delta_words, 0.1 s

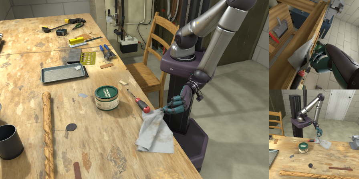R 140 593 699, -93 36 -9, 10 0 -100, 0, tips 16 43 123, 24 55 125, 6 52 124, -10 43 56, -22 42 51. Camera 1439, 0 57 82, 100 -1 0

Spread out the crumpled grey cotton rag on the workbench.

R right 5 down 13 cw 1 tipleft 2t501512495i498492497m499496498r500499500l500500500
